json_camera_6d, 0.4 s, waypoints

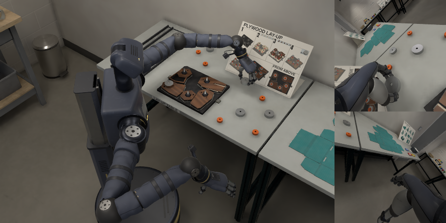R 192 309 1355, 4 69 72, 100 -9 3, 96, tips 15 -12 123, 21 106 124, 4 106 125, -13 107 122, -28 104 102. L 434 -171 1911, 5 69 72, -66 -52 55, 42, tips 15 -16 124, 24 -73 125, 6 -74 125, -10 -41 59, -21 -40 53. Base. Camera 1351, -4 -69 -72
{"right": {"position": [0.192, 0.309, 1.355], "rotation": [-0.082, -0.715, 0.695, 0.996, -0.087, 0.028], "gripper": 0.096, "thumb": [0.015, -0.012, 0.123], "index": [0.021, 0.106, 0.124], "middle": [0.004, 0.106, 0.125], "ring": [-0.013, 0.107, 0.122], "little": [-0.028, 0.104, 0.102]}, "left": {"position": [0.434, -0.171, 1.911], "rotation": [-0.754, 0.498, -0.429, -0.655, -0.520, 0.548], "gripper": 0.042, "thumb": [0.015, -0.016, 0.124], "index": [0.024, -0.073, 0.125], "middle": [0.006, -0.074, 0.125], "ring": [-0.010, -0.041, 0.059], "little": [-0.021, -0.040, 0.053]}, "base": [0.000, 0.000, 0.000]}

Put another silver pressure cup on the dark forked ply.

{"right": {"position": [0.191, 0.308, 1.354], "rotation": [-0.082, -0.714, 0.695, 0.996, -0.088, 0.027], "gripper": 0.096, "thumb": [0.015, -0.012, 0.123], "index": [0.021, 0.106, 0.124], "middle": [0.004, 0.106, 0.125], "ring": [-0.013, 0.107, 0.122], "little": [-0.028, 0.104, 0.102]}, "left": {"position": [0.348, -0.210, 1.906], "rotation": [-0.754, 0.496, -0.430, -0.655, -0.521, 0.546], "gripper": 0.028, "thumb": [0.016, -0.034, 0.121], "index": [0.023, -0.064, 0.124], "middle": [0.006, -0.064, 0.123], "ring": [-0.010, -0.042, 0.057], "little": [-0.021, -0.041, 0.052]}, "base": [0.000, 0.000, 0.000]}
